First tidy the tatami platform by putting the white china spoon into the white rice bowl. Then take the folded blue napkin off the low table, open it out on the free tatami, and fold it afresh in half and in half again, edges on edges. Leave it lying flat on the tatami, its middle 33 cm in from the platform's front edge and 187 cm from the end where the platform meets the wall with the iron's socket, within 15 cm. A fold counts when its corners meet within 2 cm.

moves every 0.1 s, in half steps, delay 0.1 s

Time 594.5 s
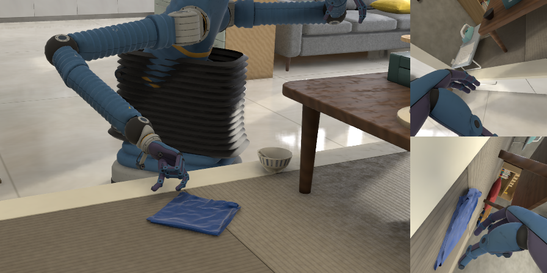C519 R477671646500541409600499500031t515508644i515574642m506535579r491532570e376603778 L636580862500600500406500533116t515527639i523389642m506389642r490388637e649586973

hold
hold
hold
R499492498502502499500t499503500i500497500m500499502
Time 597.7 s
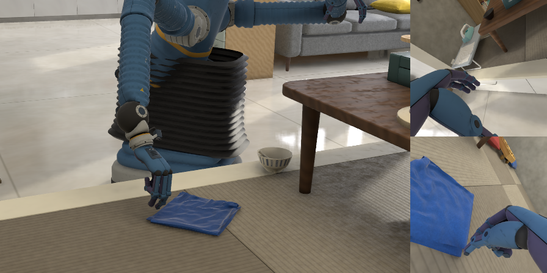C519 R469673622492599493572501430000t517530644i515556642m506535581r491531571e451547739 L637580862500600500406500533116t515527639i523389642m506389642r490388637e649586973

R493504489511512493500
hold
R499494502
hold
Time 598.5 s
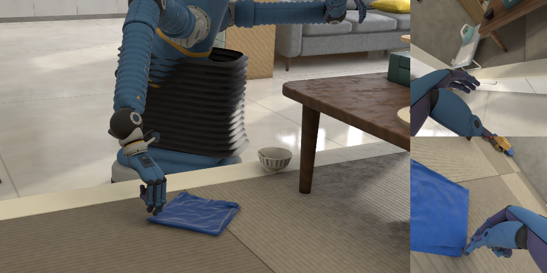C519 R468676619498600502565503424000t517530644i515556642m506535581r491531571e454553736 L636580862500600500406500533116t515527639i523389642m506389642r490388637e649586973

R501510504504494501500t499497498
R501518504505492504500
R499520504505492504500
R499514502501496502500
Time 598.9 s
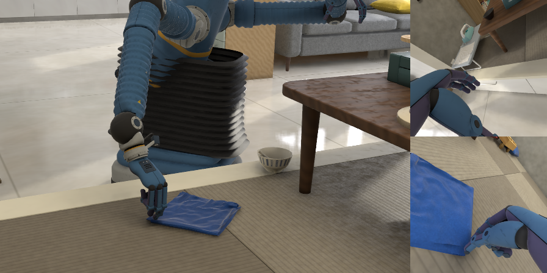C519 R469679620496600505568507427000t517533644i515556642m506535581r491531571e455556735 L636580862500600500406500533116t515527639i523389642m506389642r490388637e649586973

R499508502t498494499
R499508504
R499506504
R499504504t498495500m500499500
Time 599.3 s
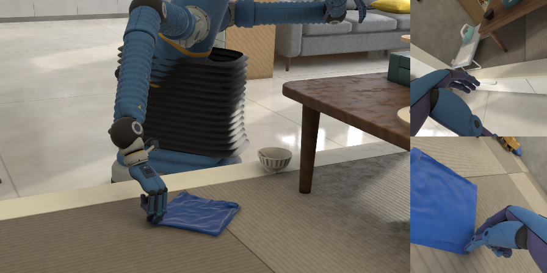C519 R468682620495600505569507428000t517532644i515555642m506535582r491531571e455559734 L636580862500600500406500533116t515527639i523389642m506389642r490388637e649586973

hold
R499502504t497495500i499500500m500499499
Rt497496500
Rt497496500
hold
R497502503500498500500
R497502503500490500500i500501501
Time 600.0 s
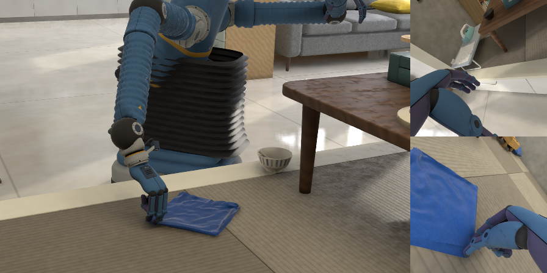C519 R469682620495600505569507428001t515528644i515554642m506534581r491531571e455560734 L636580862500600500406500533116t515527639i523389642m506389642r490388637e649586973

R497502503502480501500t497498500i500502501
R495502503502476501500
R495502503500474500500
R495502503500474500500
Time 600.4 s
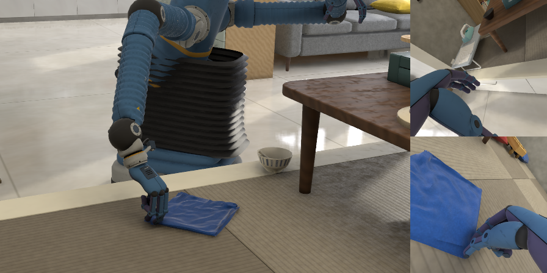C519 R468682619494600505577508436002t515527644i515554642m506534581r491531571e454563733 L636580862500600500406500533116t515527639i523389642m506389642r490388637e649586973

R495502503500476500500
R497502503500476500500i499503501
R498502501500474500500t498500500
R498502501500474500500
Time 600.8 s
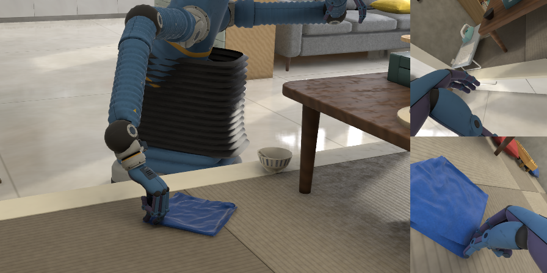C519 R468682619493600504587508451002t515527644i515554642m506534581r491531571e452569733 L636580862500600500406500533116t515527639i523389642m506389642r490388637e649586973

R497502503500476500500
R496502505500476500500i499504501
R496500505500476500500t498501500
R496500505500484500500
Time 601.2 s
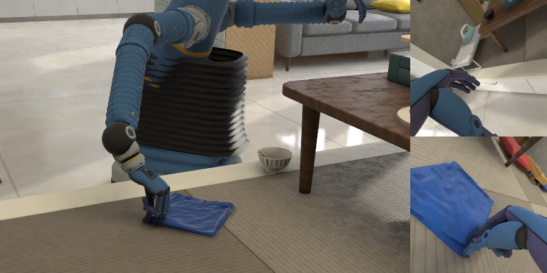C519 R468682618493600503594508467002t515527644i515554642m506534581r491531571e450576732 L636580862500600500406500533116t515527639i523389642m506389642r490388637e649586973

hold
hold
R498498508i500504502
R498494508t498501500
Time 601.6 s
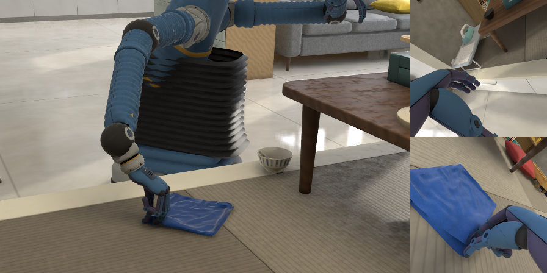C519 R468682618492600502596508474002t515528644i515555642m506534581r491531571e450580732 L636580862500600500406500533116t515527639i523389642m506389642r490388637e649586973

R498486508
R498478508
R494466513t499500500i499501500
R486460519t500499500i500498499
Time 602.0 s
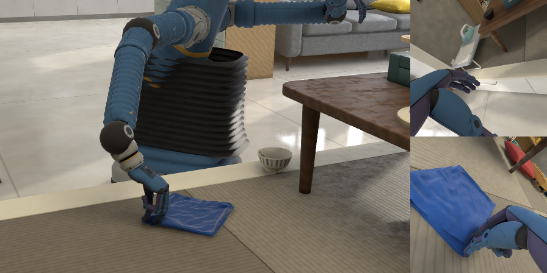C519 R467680618493600502596508474003t515528644i515558644m506534581r491531571e450578732 L636580862500600500406500533116t515527639i523389642m506389642r490388637e649586973

R480458523i500497499
R478464525
R484472518t499500500
R490480512
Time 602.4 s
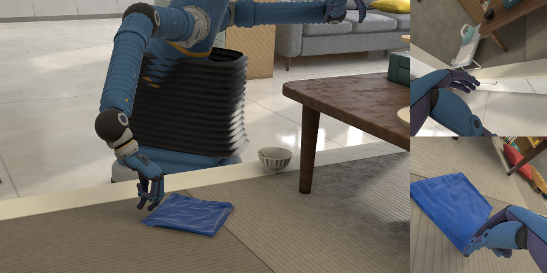C519 R463673622493600502596508474002t516528644i515556643m506534581r491531571e450567733 L637580862500600500406500533116t515527639i523389642m506389642r490388637e649586973

R493490508
hold
Rt499500499
Rm500501500
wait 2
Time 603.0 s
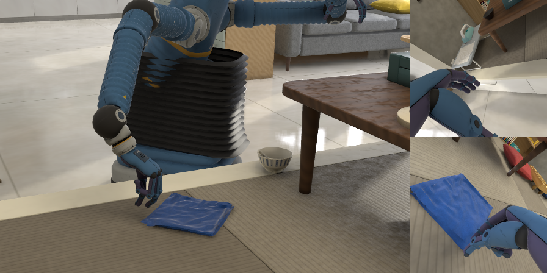C519 R462672623493600502596508474000t516530644i515556643m506534581r491531571e450564734 L636580862500600500406500533116t515527639i523389642m506389642r490388637e649586973

hold
R503494505
hold
hold
Rt499497499
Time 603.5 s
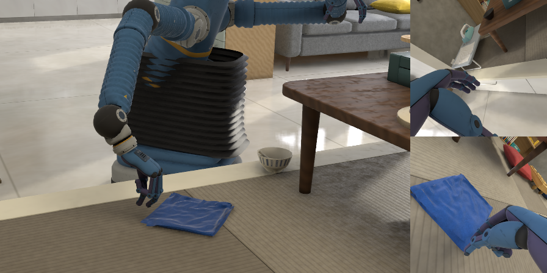C519 R463672623492600502596508474000t516531644i515556643m506535581r491531571e450563734 L636580862500600500406500533116t515527639i523389642m506389642r490388637e649586973

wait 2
R500494508500504500500t499495499i500501499
R499494516500510500500t499491499i500505499
R499490531499520498500t499488499i500508500
R499490544497528497500t499485499i500510500
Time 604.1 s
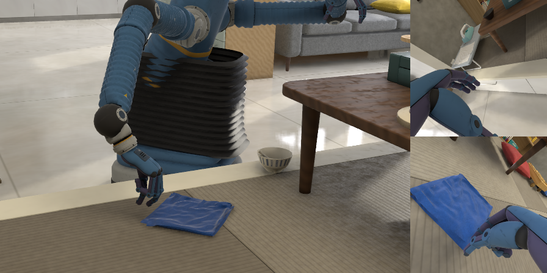C519 R463672625493600503595508469003t517529644i515559642m506535581r491531571e450561735 L636580862500600500406500533116t515527639i523389642m506389642r490388637e649586973

R496488547496534499500t499484499i500511501
R496488549499534498500t499483498i500511500
R496490549499534498500t499484498i500511500
R496492547499532498500t499484498i500510500
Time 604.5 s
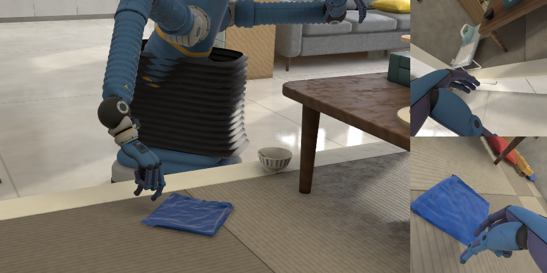C519 R462670634495600502585505447024t517514644i515573642m506534582r491531571e449545740 L637580862500600500406500533116t515527639i523389642m506389642r490388637e649586973

R496490547499532498500t499486497i500509500
R496488549499534498500t499491498
R496488549498534499500
R496490547498532499500t499496499m500500499
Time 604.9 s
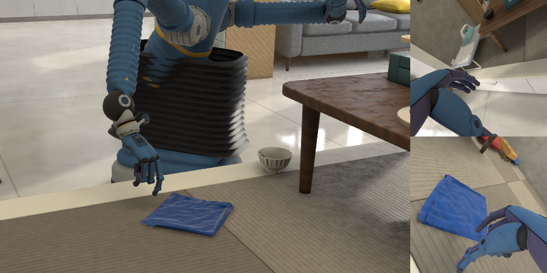C519 R461669644498600502569503428042t516502643i515583642m506535581r491531571e446533746 L636580862500600500406500533116t515527639i523389642m506389642r490388637e649586973

R496490547499532498500
R496492547499534498500
R496490547498534499500
R496490547498532499500
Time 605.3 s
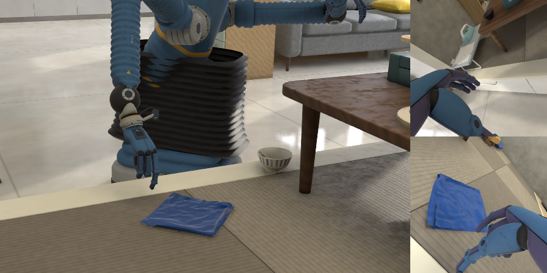C519 R461668654499600501549501413045t515499643i515584642m506535580r491531571e440524753 L636580862500600500406500533116t515527639i523389642m506389642r490388637e649586973

R497490537498524499500
R499494525501514498500
R498496512500506500500
hold
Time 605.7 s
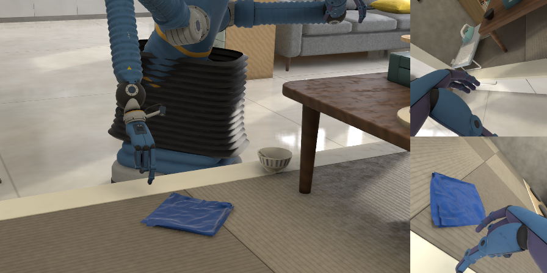C519 R461668660500600500536500407045t515499643i515584642m506535580r491531571e430522759 L636580862500600500406500533116t515527639i523389642m506389642r490388637e649586973

R499496502500500500500
hold
hold
hold
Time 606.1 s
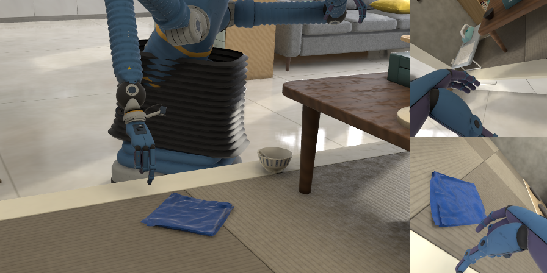C519 R460668660500600500535500406045t515499643i515584642m506535580r491531571e430522759 L636580862500600500406500533116t515527639i523389642m506389642r490388637e649586973

R500494500
R498494499
R498494499
R498496499
hold
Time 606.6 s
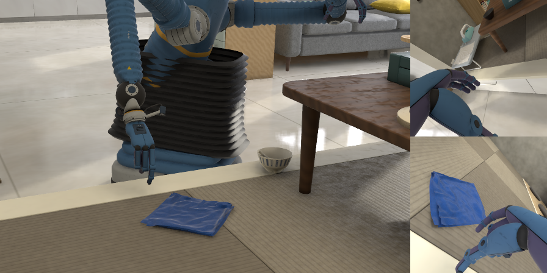C519 R460668660500600500535500406045t515499643i515584642m506535580r491531571e431521759 L636580862500600500406500533116t515527639i523389642m506389642r490388637e649586973

hold
hold
R496484507t500496499i500503500
R492468512t500493499i500507500
R487442521t500490500i500510500
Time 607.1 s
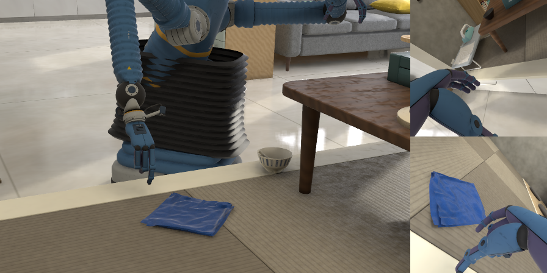C519 R460667660500600500535500407046t515499642i515584642m506535580r491531571e431521759 L636580862500600500406500533116t515527639i523389642m506389642r490388637e649586973

R483424530t500490500i500510500
R478412533t500489499i500510500
R478412533t500489498i500510500
R479414533t500489498i500511500
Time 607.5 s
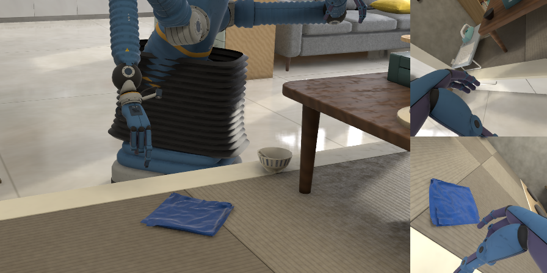C519 R456653665500600500535500406065t515486642i515597642m506535580r491531571e435508767 L636580862500600500406500533116t515527639i523389642m506389642r490388637e649586973

R479414533t500491497i500510500
R478412533t500494498
R478416533
R484434524
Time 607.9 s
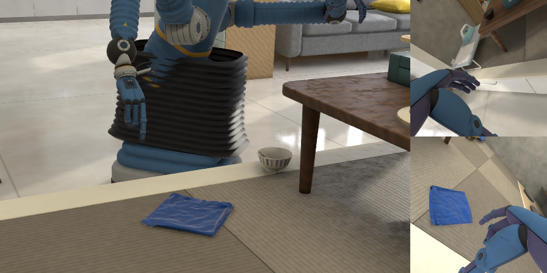C519 R452636672500600500535500406083t515474639i515611642m506535580r491531571e444494778 L636580862500600500406500533116t515527639i523389642m506389642r490388637e649586973

R489458515
R494480507
hold
R499496502
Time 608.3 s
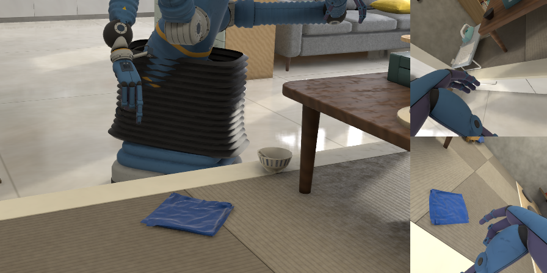C519 R450626675500600500535500407085t515473639i515611642m506535580r491531571e450488783 L636580862500600500406500533116t515527639i523389642m506389642r490388637e649586972

hold
hold
hold
hold
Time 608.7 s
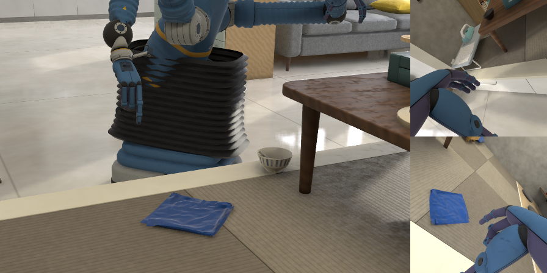C519 R450626675500600500535500407085t515473639i515611642m506535580r491531571e450488783 L636580862500600500406500533116t515527639i523389642m506389642r490388637e649586972

hold
hold
hold
hold
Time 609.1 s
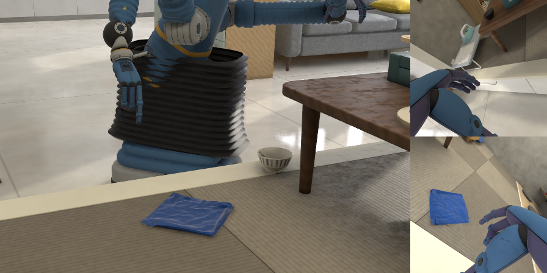C519 R450626675500600500535500407085t515473639i515611642m506535580r491531571e450488783 L636580862500600500406500533116t515527639i523389642m506389642r490388637e649586972

done
